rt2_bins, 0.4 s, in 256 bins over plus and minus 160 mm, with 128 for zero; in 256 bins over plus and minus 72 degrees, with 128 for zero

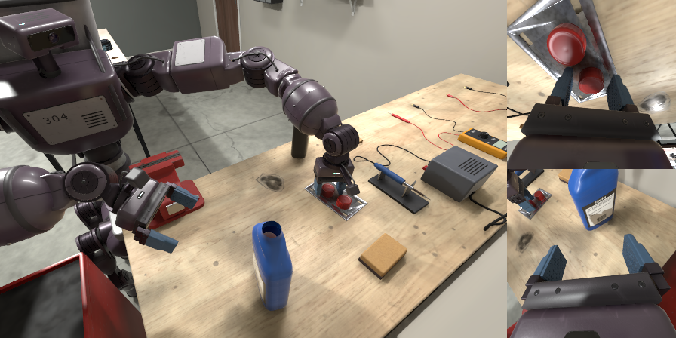R 704 151 171, 57 65 -50, 75 -66 0, 94. L 704 578 26, 0 0 -100, -50 -87 0, 56. Camera 1033 134 563, -65 37 -66, 52 86 -3

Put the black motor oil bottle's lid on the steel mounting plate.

0 128 128 128 128 128 128 0 122 125 178 128 128 128 0
